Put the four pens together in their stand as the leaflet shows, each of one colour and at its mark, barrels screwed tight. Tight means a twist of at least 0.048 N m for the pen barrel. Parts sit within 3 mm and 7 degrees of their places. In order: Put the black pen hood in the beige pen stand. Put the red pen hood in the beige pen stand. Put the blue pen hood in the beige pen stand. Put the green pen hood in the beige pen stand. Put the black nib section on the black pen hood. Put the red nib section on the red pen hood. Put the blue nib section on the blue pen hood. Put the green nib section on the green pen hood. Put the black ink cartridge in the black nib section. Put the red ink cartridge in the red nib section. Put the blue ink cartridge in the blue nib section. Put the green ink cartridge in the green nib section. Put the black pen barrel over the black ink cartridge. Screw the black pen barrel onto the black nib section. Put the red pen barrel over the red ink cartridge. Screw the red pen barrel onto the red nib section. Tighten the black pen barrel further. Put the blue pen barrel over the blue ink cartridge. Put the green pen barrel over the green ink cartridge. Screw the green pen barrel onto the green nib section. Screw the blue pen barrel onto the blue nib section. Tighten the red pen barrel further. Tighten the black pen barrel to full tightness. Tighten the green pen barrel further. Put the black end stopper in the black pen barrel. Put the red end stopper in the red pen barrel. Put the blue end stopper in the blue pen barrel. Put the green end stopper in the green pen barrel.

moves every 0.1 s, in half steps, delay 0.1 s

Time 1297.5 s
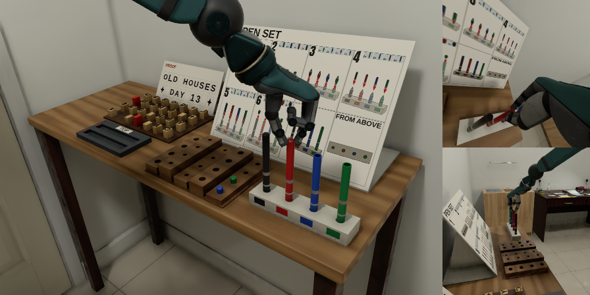C529 R527573391500600500600500510003t516534624i516558626m506545564e421479377

hold
R500502500
R500504500
R498506501
Rt500504499i500495499m500500501
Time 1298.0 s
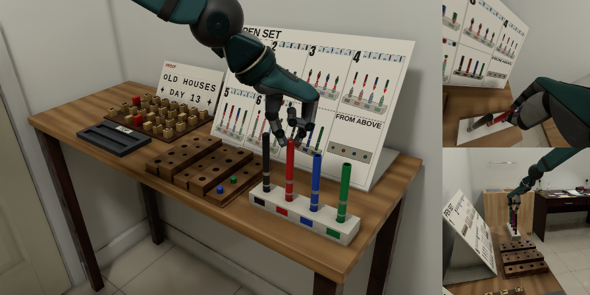C529 R527574391500600500600500510003t516534624i516558626m506545564e421479377

R500502500t500501500i500498500
Rt500499500i500501500m500500499
Rt500497500i500503500m500500499
Rt500495500i499505500
Rt500491500i499510499m500501503
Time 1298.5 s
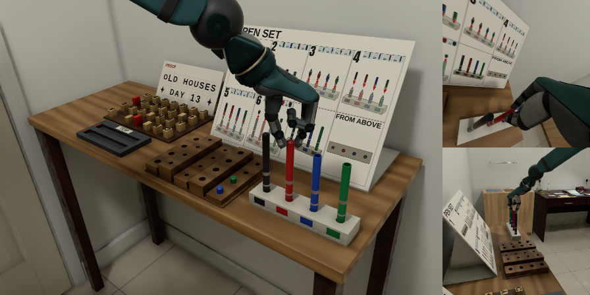C529 R526574391500600500600500510006t516531624i516560626m506545564e421479377

Rt500495500i500507499m500499507
Rt500498500i500504499m500499505
Rm500500502
Rm500500502
